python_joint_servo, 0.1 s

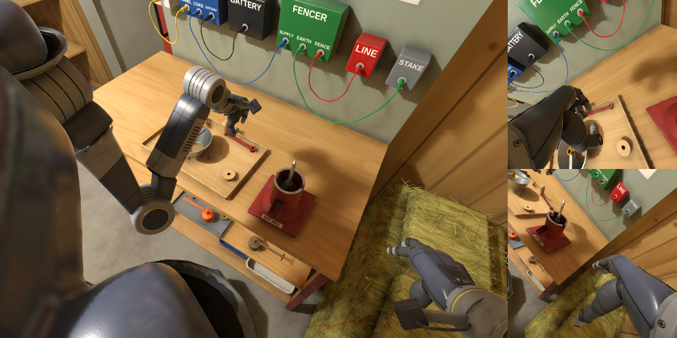R joints 83 52 -59 107 77 -94 -30, 411 -331 263, 0 0 -100, 77 64 0, 96, tips 15 -12 123, 21 106 124, 4 106 125, -13 107 122, -28 104 102. L joints -59 23 57 120 -32 -94 13, 444 197 202, 2 -5 -100, -88 -47 1, 16, tips 17 -25 106, 17 -69 108, 6 -43 74, -10 -40 66, -21 -39 60. Torso joints 721. Base. Camera 128 -234 732, 39 44 -81, 79 -62 5
right.servo_j([1.444, 0.916, -1.027, 1.873, 1.350, -1.634, -0.518])
right.gripper.move(0.096)
right.move_thumb(0.015, -0.012, 0.123)
right.move_index(0.021, 0.106, 0.124)
right.move_middle(0.004, 0.106, 0.125)
right.move_ring(-0.013, 0.107, 0.122)
right.move_little(-0.028, 0.104, 0.102)
left.servo_j([-1.026, 0.409, 1.000, 2.100, -0.562, -1.641, 0.220])
left.gripper.move(0.016)
left.move_thumb(0.017, -0.025, 0.106)
left.move_index(0.017, -0.069, 0.108)
left.move_middle(0.006, -0.043, 0.074)
left.move_ring(-0.010, -0.040, 0.066)
left.move_little(-0.021, -0.039, 0.060)
torso.move(0.721)
base.move(0.000, 0.000, 0.000)

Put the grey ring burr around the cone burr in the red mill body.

right.servo_j([1.444, 0.915, -1.027, 1.872, 1.349, -1.634, -0.520])
left.servo_j([-0.955, 0.337, 1.104, 2.113, -0.449, -1.591, 0.153])
left.move_thumb(0.017, -0.024, 0.106)
left.move_index(0.017, -0.069, 0.107)
left.move_ring(-0.010, -0.040, 0.065)
